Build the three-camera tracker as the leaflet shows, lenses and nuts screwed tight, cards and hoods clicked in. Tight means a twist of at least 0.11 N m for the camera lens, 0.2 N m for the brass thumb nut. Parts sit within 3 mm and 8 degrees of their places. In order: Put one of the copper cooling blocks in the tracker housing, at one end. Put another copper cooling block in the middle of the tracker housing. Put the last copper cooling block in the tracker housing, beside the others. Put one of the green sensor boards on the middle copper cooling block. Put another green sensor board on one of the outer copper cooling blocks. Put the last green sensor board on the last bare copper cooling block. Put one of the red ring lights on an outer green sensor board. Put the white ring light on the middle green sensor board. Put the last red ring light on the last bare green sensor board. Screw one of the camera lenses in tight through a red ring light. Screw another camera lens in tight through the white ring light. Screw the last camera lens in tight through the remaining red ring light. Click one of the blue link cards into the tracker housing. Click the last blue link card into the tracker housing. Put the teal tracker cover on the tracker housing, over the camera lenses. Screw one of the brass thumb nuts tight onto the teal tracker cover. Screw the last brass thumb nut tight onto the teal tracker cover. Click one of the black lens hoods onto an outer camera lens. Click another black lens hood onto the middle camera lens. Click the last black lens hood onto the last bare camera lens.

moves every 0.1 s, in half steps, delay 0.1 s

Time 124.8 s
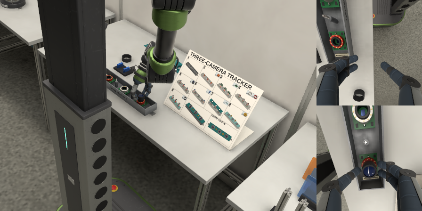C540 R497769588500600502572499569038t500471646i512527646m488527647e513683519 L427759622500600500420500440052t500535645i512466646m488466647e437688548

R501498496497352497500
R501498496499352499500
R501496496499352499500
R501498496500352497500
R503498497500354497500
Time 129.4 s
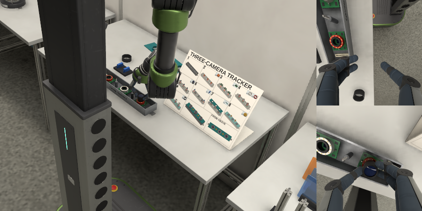C540 R497769588500600500596500472026t500479645i512521646m488522646e515688500 L427759622500600500420500440052t500535645i512466646m488466647e437688548

R500504497501526499500
hold
Ri500493498m500485496
hold
hold
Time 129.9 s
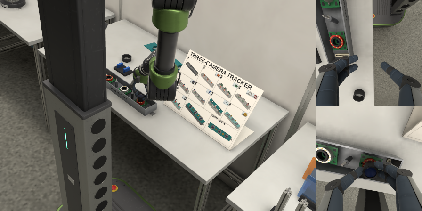C540 R497770588500600500590500455026t500479645i512520645m488523647e515688498 L427759622500600500420500440052t500535645i512466646m488466647e437688548

Rt500510498i500495499m500488497 L534498511514484500500
Rt500503499i500498499m500496499 L572498523528464497500
R499502496t500499500i500501500m500501500 L615498537541438487500
R499500496t500498500i500502500m500502500 L639500546542416474500
R499492496t500497500i500503500m500503500 L652498551531400463500
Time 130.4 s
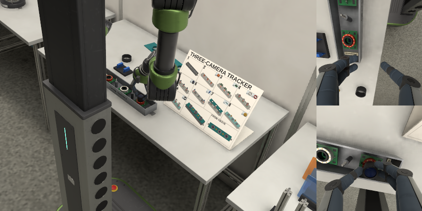C540 R497769588500600500589500455028t500478645i512520645m488525647e515688497 L436759626500599512431509428052t500535645i512466646m488466647e435687548

R499476496t500496500i500504500m500504500 L653496555514392457500
R500444497500492500500t500489500i500512501m500509500 L651496555492390459500
R503412497500482500500m500507500 L645496555474388466500
R510378496500462500500 L638496554457392484500
R515356490500442500500 L632496551448394496500
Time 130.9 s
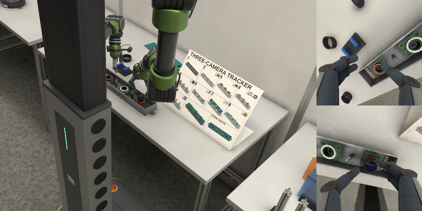C540 R497762588500600500591500459046t500468645i512530646m488532647e515689496 L467759638508597525502525403052t500535645i512466646m488466647e436689560

R527344484500422500500 L635494551455394501500
R539346477504412499500 L641494551470388499500
R549364470524414495500 L649496553486382497500
R553388463549420492500 L656498555494380497500
R559412454569426486500 L663500556499386496500
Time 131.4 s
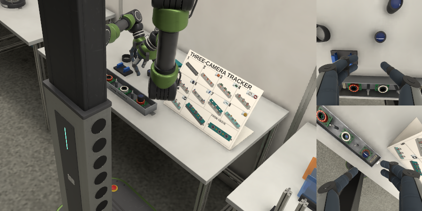C540 R503732585500600505600500508051t500465645i512534646m488534647e516688498 L495760649499600501571502430052t500535645i512466646m488466647e447687583

R564428451578430478500 L662506555501394496500
R574440447575430464500 L639514546501414496500
R583450444567430448500 L608522538501436496500
R591462441549432433500 L565518525503462497500
R598472439532434419500 L531510514
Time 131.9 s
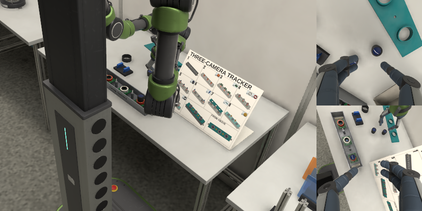C540 R517717577502585553581468549051t500465645i512534646m488534647e513688475 L525762659499600499600501492052t500535645i512466646m488466647e459682594

R603484438516438409500
R605492438503440405500
R607496437481442408500
R610498439461442414500 L500498500501500499500
R612498442445442421500
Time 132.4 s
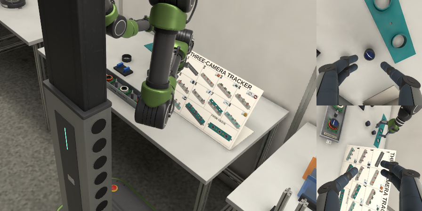C540 R539713565519571568520429568051t500465645i512534646m488534647e507685459 L529763661500600500600500500052t500535645i512466646m488466647e462681595

R615498442436442429500
R615498442427438446500
R612498442418436464500
R614498443414436488500 L497498497
R613498445412436510500
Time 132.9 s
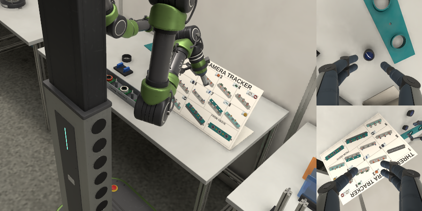C540 R562713553528585545459468585051t500465645i512534646m488534647e507687467 L529763661500600501600500500052t500535645i512466646m488466647e462681595

R615500445421436526500
R618504445434436536500
R610512445455442529500
R594518449475452514500
R562514463490468504500
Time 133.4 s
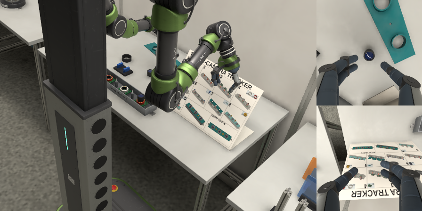C540 R583714542504600507427498568051t500465645i512534646m488534647e518689489 L529764661500600501600500500052t500535645i512466646m488466647e461681595

hold
hold
R503500500500498497500
hold
hold
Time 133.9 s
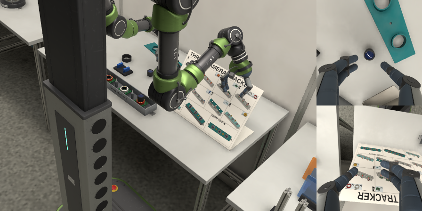C540 R593716537499600500416499554051t500465645i512534646m488534647e519689490 L529763661500600501600500500052t500535645i512466646m488466647e461681595

hold
hold
R497500497
hold
hold
